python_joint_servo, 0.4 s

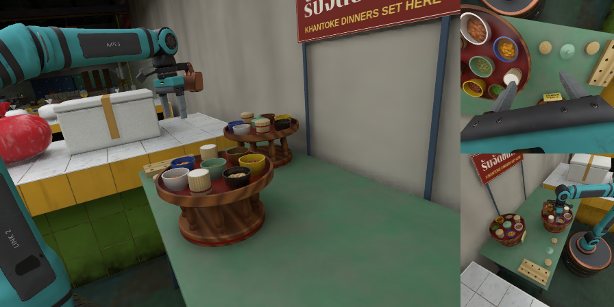R joints -29 -9 99 -1 91 13, 497 236 323, 0 -1 -100, -28 96 -1, 86. Base. Camera 233 -664 465, 42 85 -31, 87 -48 -13
arm.servo_j([-0.500, -0.165, 1.720, -0.011, 1.588, 0.220])
arm.gripper.move(0.086)
base.move(0.000, 0.000, 0.000)

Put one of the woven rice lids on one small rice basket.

arm.servo_j([-0.578, -0.180, 1.853, -0.002, 1.470, 0.310])
